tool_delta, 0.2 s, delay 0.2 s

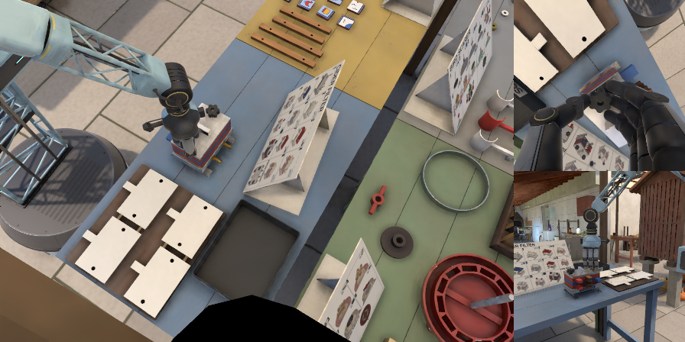R -177 1082 583, 0 100 0, -31 0 95, 31, tips 0 -27 176, 30 20 177, 0 28 178, -30 20 177. Base. Camera 1222, 3 91 41, 100 -3 0

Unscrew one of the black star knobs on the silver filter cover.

R498501500500500407485t500507497i500500500m500491498r500500500 B500500500
